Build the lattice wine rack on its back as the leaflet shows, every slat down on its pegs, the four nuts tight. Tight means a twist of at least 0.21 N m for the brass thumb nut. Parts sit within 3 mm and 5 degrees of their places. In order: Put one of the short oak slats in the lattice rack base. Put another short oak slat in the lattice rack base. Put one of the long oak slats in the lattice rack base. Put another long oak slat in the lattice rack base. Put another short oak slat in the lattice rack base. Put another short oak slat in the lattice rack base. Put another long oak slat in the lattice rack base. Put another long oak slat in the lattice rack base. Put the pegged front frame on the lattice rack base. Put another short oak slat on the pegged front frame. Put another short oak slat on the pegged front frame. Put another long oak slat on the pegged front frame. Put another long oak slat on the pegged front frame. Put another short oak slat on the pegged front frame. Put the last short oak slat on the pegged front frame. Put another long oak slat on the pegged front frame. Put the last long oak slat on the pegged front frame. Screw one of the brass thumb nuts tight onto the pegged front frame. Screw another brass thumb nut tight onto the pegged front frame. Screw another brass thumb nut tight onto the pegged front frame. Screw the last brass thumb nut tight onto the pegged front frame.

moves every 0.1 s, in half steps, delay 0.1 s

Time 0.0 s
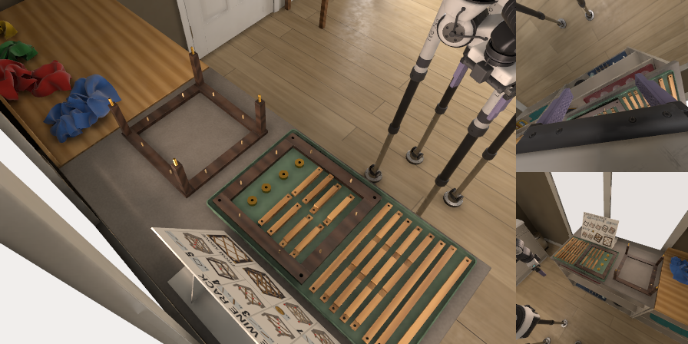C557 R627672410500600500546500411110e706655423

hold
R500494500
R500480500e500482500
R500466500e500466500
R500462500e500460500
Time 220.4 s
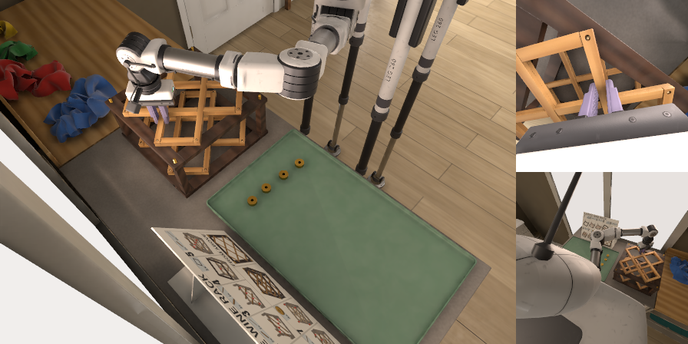C557 R432694418500600500400500499015e520639402

hold
hold
R503492500
R509464494500496500500
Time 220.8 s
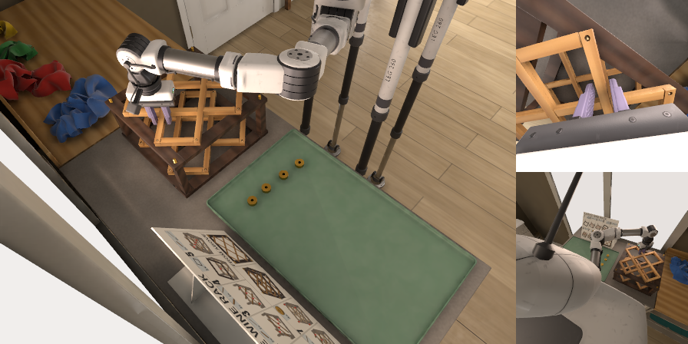C557 R432695418500600500400500499027e520639401

R520440486500490500500
R547444468500476500500
R573462451500464500500
R587482440500460500500
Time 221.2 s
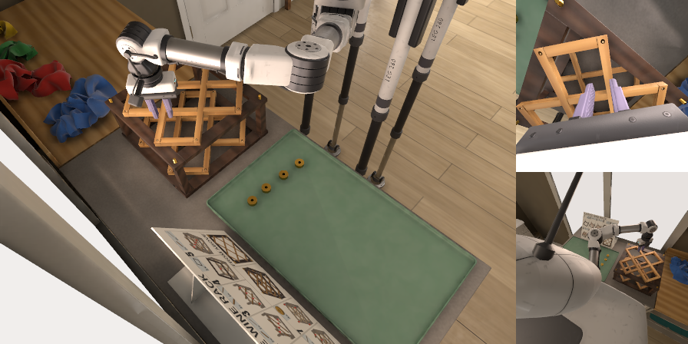C557 R437685414500600500400500490027e526634401

R591496439500460500510
R591508439501458499500
R588514439501458499500e588504492
R587518440500458500500e583508496
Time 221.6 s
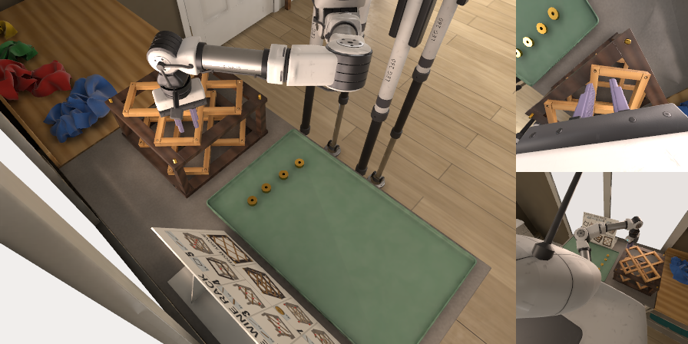C557 R456684401499600500408499460028e547631398

R585522441500460500500
R584528443500460497500
R581534443500458497500
R578546443500458500500
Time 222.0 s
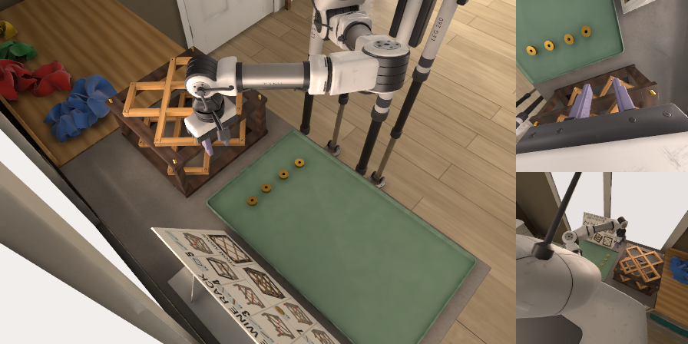C557 R475688388500600500425500434037e565633398

R573556445500462500500
R557570461500470500500
R537584475500480500500
R518596487
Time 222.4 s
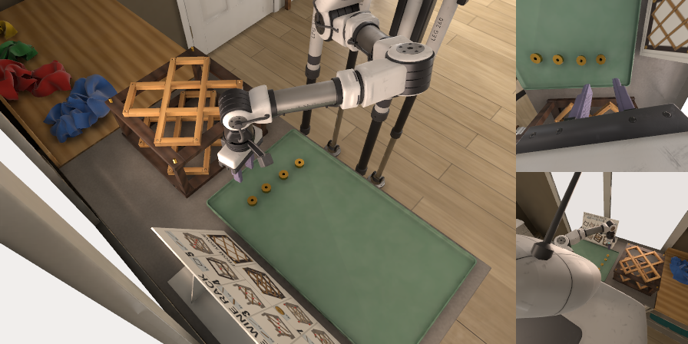C557 R490701377500600500447500415037e577637400

R507596496499498499500e502552487
R501580501e501544490
R500558500
R500530497
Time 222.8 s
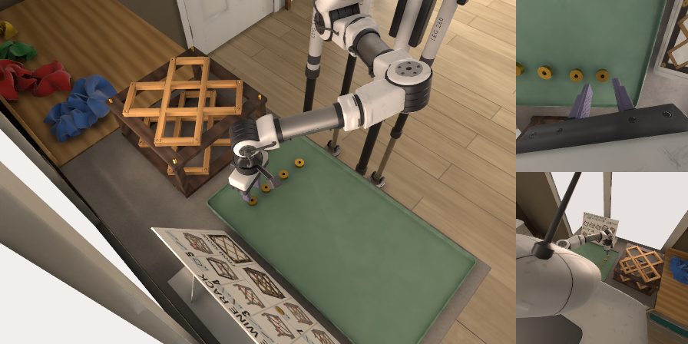C557 R493720375500600500450500413037e579647398

hold
R500500500
hold
R500502500
R500510500
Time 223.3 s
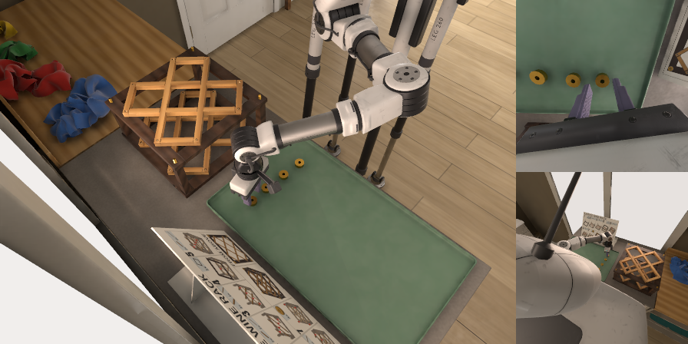C557 R493724375500600500450500413037e579649397

R499520501
R499526501
R499528501
R499526501
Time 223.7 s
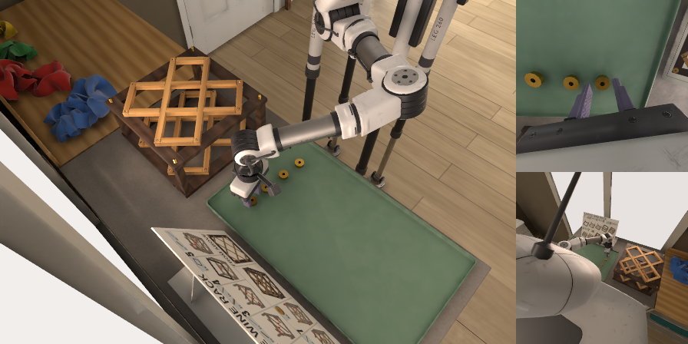C557 R492728375500600500450500413037e578651397

R500520500
R501512499
hold
hold
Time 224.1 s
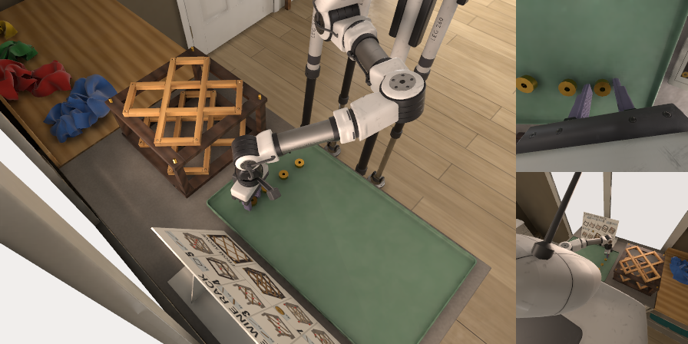C557 R492733375500600500450500413037e578653396

R500498500500500500463
hold
hold
hold
hold
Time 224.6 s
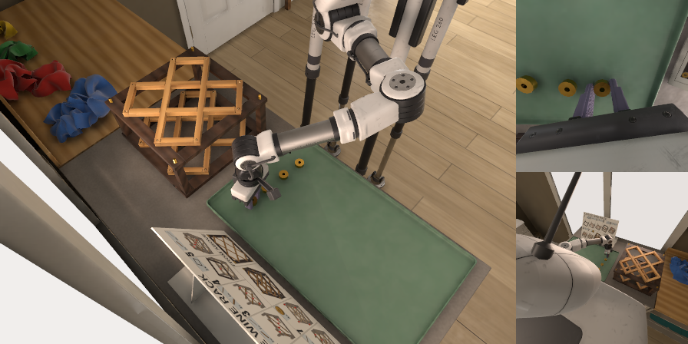C557 R492732375500600500450500413026e578653396

hold
hold
R499490501
R500478503
R501460501
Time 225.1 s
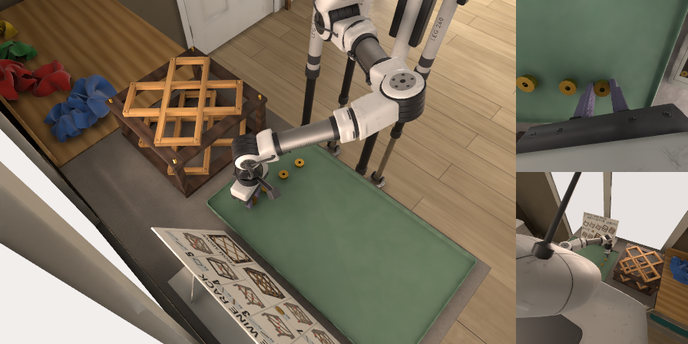C557 R492731375500600500450500413026e578652396

R501446499
R500446500
R500456500
R500472500
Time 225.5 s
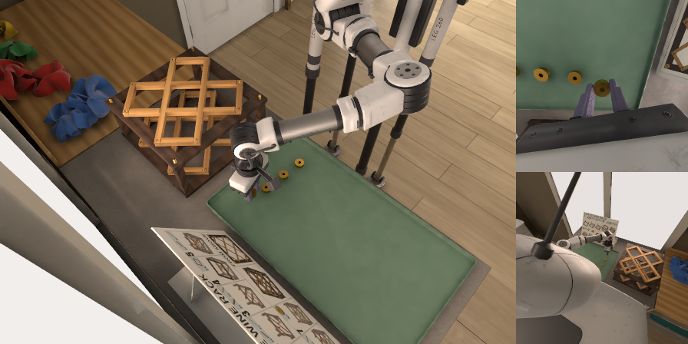C557 R492720376500600500450500413026e579647397

R501484499
R500492500
hold
hold
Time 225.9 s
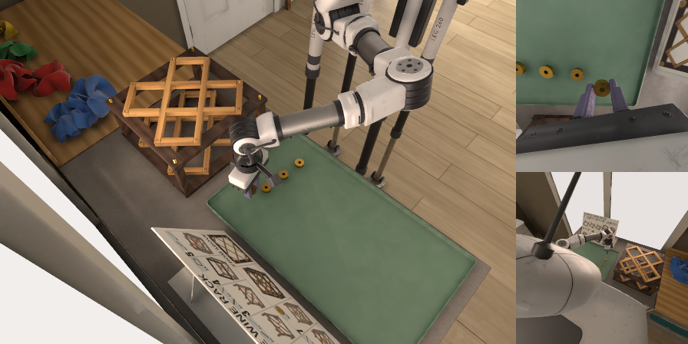C557 R492717375500600500450500413026e579645398

hold
R487466501
R472432503
R453420510
R438424514500502500500
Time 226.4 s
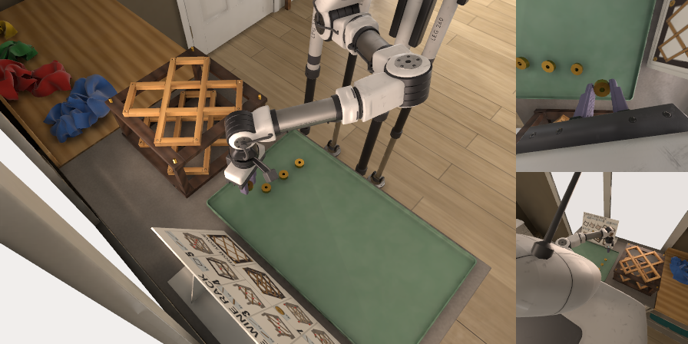C557 R490710376500600500450500413026e577641398

R429430514
R424438514
R416442518
R409448522
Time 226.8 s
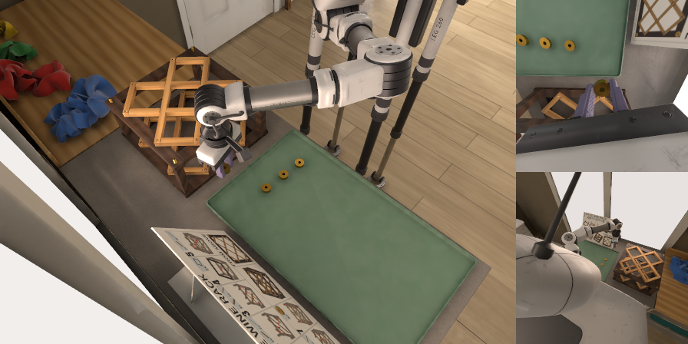C557 R475695379500600500449500414026e563634397

R406454522500502500500
R406462522
R406480522e409506508
R412502522
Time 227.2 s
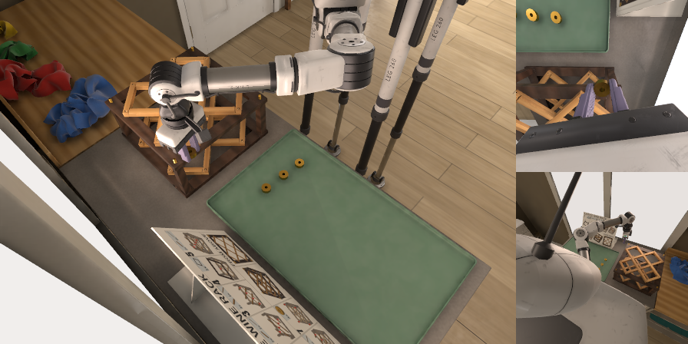C557 R455684384501600500449501414026e543631399

R439522515
R472532508
R493524501
hold
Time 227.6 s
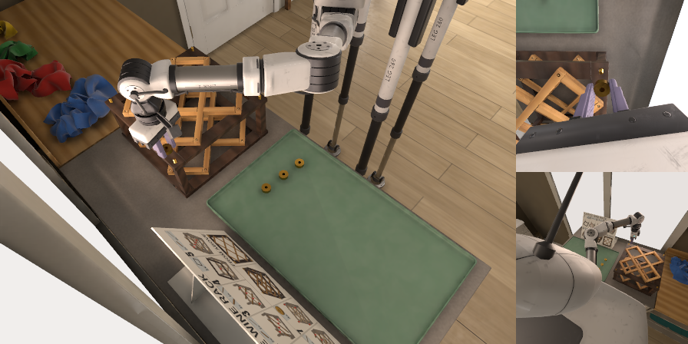C557 R441688387501600500449500414026e530634400

hold
hold
hold
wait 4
R516506490
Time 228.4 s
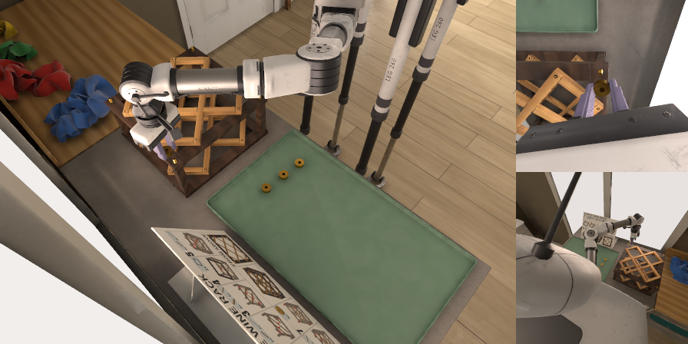C557 R441689387500600500449500414026e530635400

R527512482
R521508485
R507502496
hold
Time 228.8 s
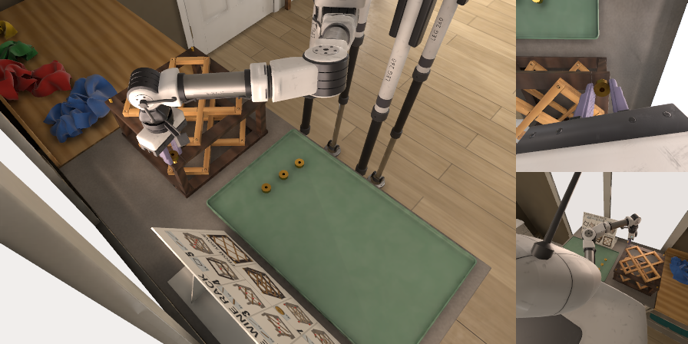C557 R445690384500600500449500414026e534635399

hold
hold
hold
R500502500
R499504501
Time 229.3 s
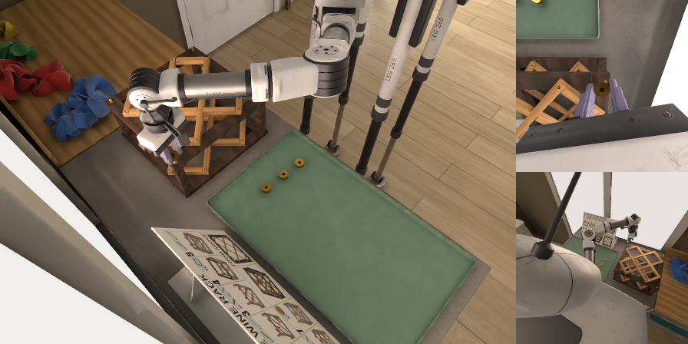C557 R445690385500600500449500414026e534635399

R499506501
R497510500
R499514499
R500514500500508500500
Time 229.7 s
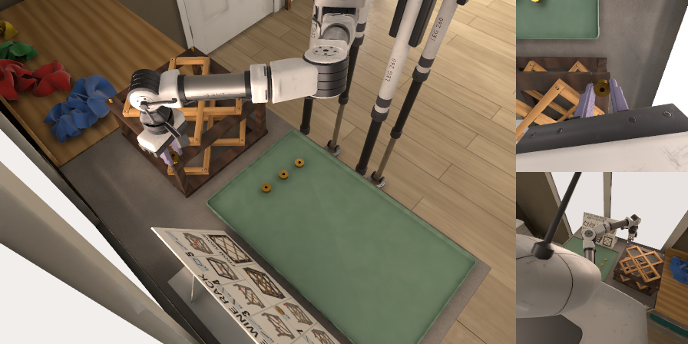C557 R445692385500600500449500414026e534636398

R503508500500550500500
R503506500500596500500
R501506501500616500500
R501506501500620500500
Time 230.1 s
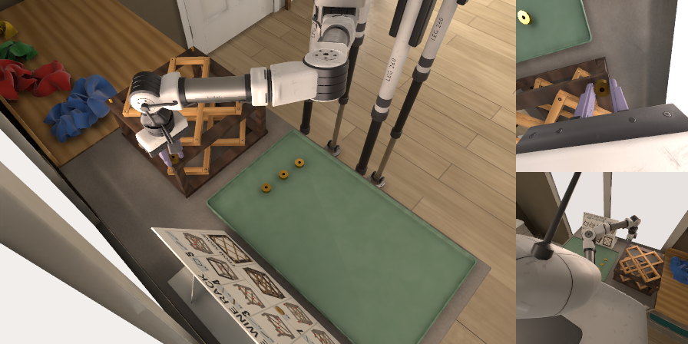C557 R445693385500600500421500438026e534638398

R501506501500620500500
R503506500501620499500
R501506499501620499500
R501504499499620499500
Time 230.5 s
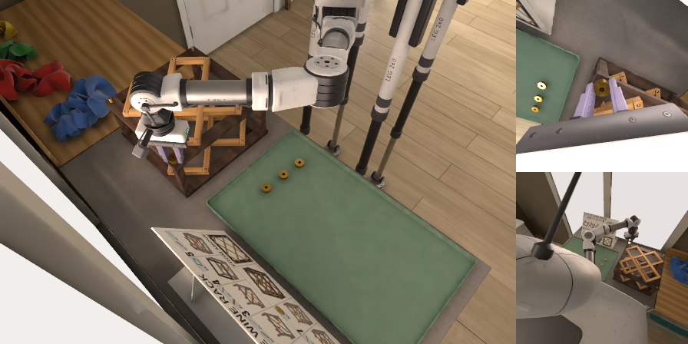C557 R445693385499600500403499522025e534641397

R501504499499622499500
R501504499500622500500
R501504499500620500500
R501504499499620499500
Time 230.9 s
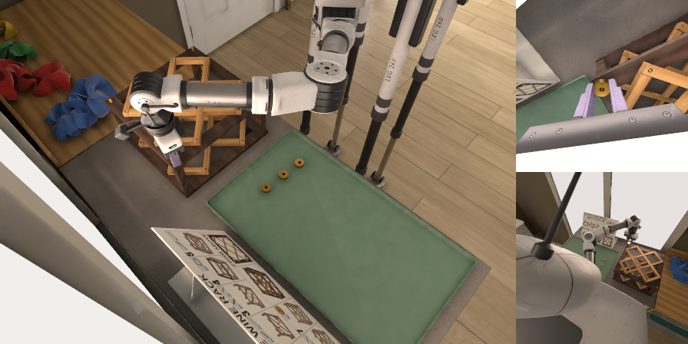C557 R445693385499600500457499590025e534644396

R501504499499620499500
R501504499499620499500
R501504499500620500500
R501504499500620500500
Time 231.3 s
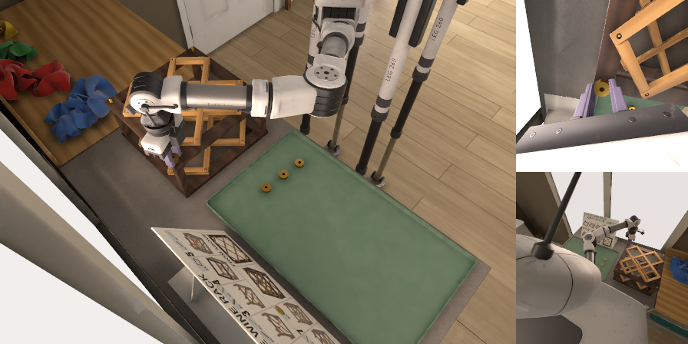C557 R445693385500600500543500590025e534647396

R503504500499620499500
R501504499500622500500
R501504499500622500500
R501504499500620500500
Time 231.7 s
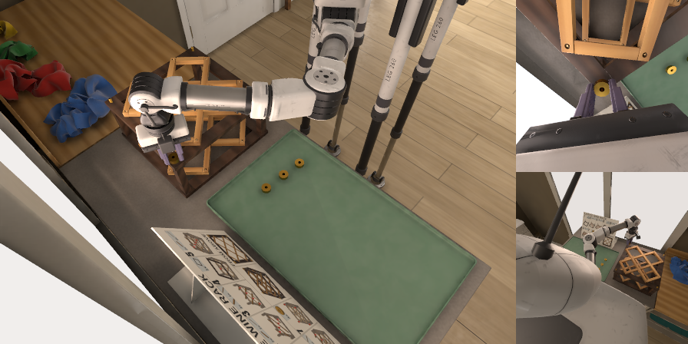C557 R445693385500600500598500522025e533649395

R503504500500620500500
R503504500500620500500
R503504500500620500500
R501504501500612500500e501514499
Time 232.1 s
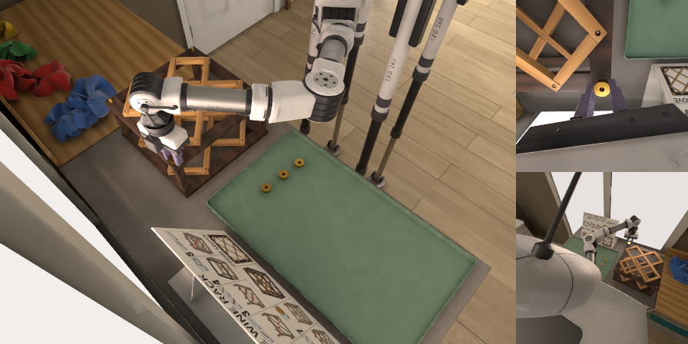C557 R445693385500600500578500438025e533650395

R501504501500572500500
hold
hold
hold
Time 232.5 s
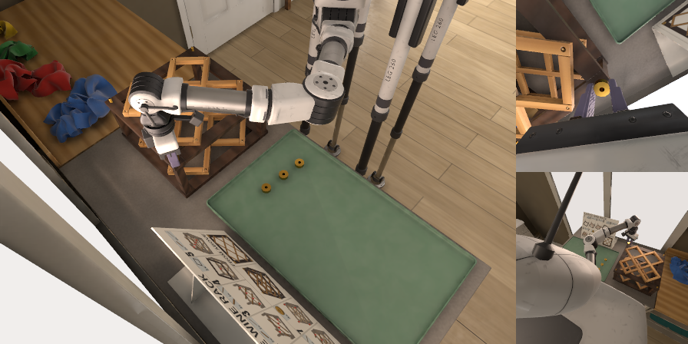C557 R445693385500600500535500406025e533652395

R503506500500500500515
R503506500500500500510
hold
hold
hold
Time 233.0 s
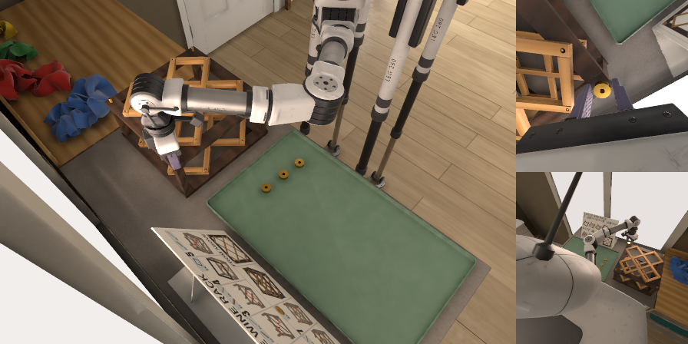C557 R445694385500600500535500406035e533652395

R500498500
R500498500500474500500
R500500500500426500500
R500500500500394500500
R500498500500384500500
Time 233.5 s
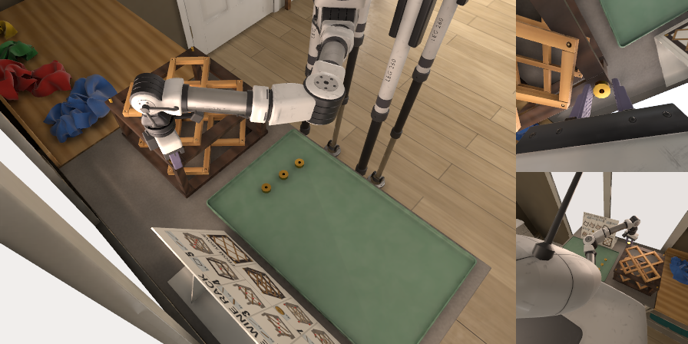C557 R445694385500600500558500418035e533651395

R500500500500380500500
R500502500500380500500
R500500500500382500500e500500500
R499500499500382500500
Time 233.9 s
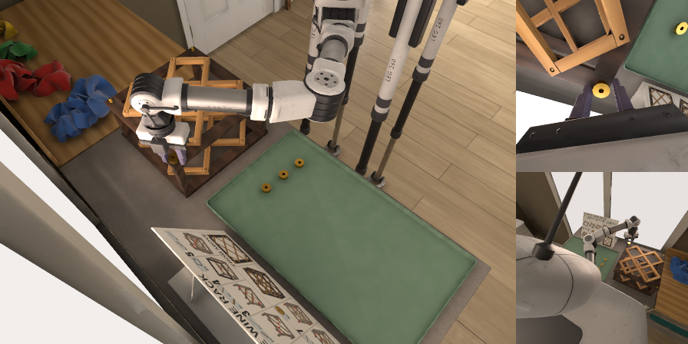C557 R445694385500600500600500494035e534649395

R499500499500380500500
R500500500500380500500
R500500500500382500500
R500500500500382500500
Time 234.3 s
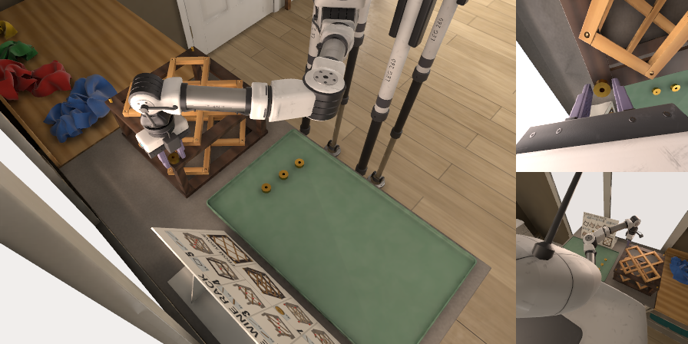C557 R445694385501600500567500574035e533648395

R500500500499380501500
R501500499499380501500
R500500500500382500500
R499500501501382501500
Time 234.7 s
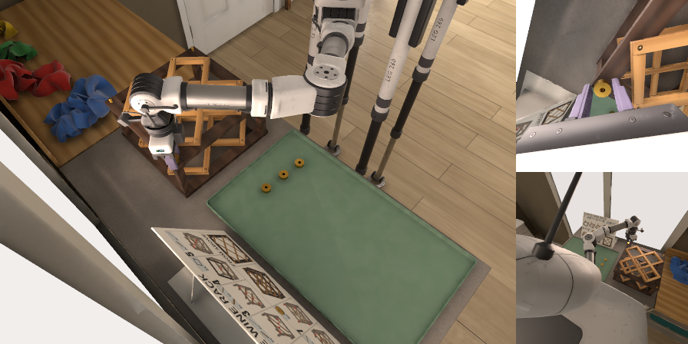C557 R445694384500600500484500599035e534646396

R500500500500382500500
R501500499500380500500
R500500500500380500500
R500500500500382500500e501492501
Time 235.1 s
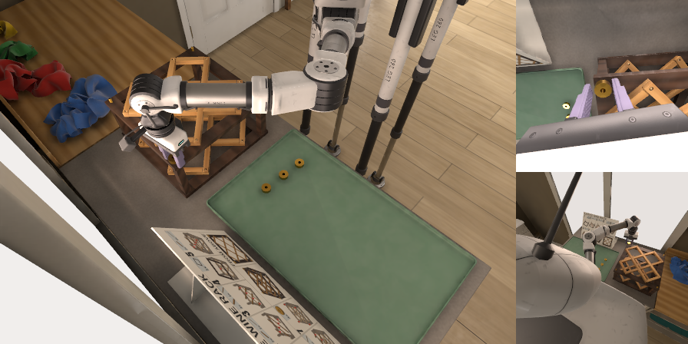C557 R445694385500600500413500549035e534643396

R500500500500382500500
R500500500500382500500
R500500500500380500500
R501500501500380500500
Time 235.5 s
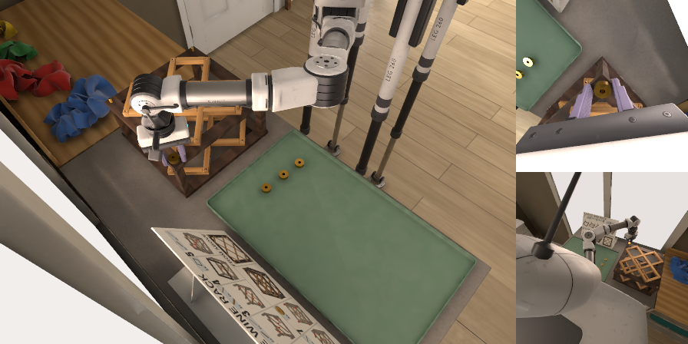C557 R445694384500600500407500463035e534640397

R500500500500408500465
R500500500500456500500
hold
hold
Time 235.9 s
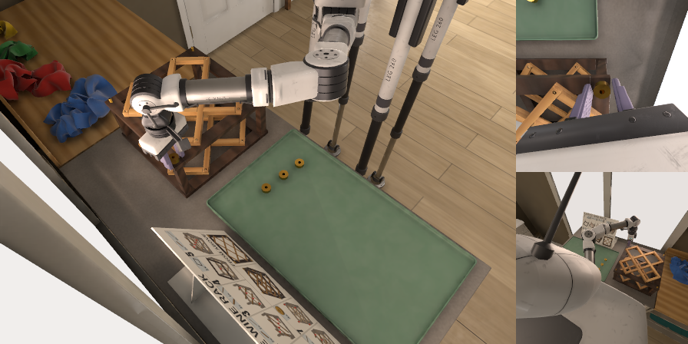C557 R445694384500600500448500414035e534637398

hold
hold
R500500500500526500500
R500502500500574500500
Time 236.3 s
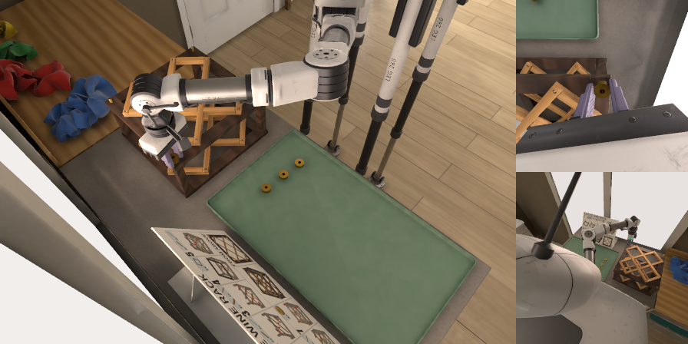C557 R445694385500600500448500414026e534637398

R500502500500608500500
R500502500500618500500
R500502500500620500500
R501500501500620500500
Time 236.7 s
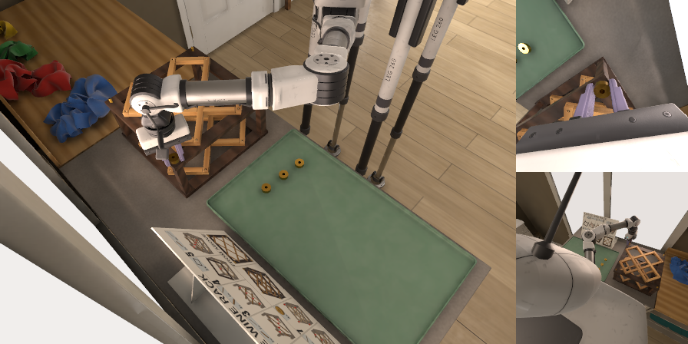C557 R445694384500600500405500468026e534640397

R501500501500618500500
R501500501500618500500
R501500501500620500500
R503502500500620500500
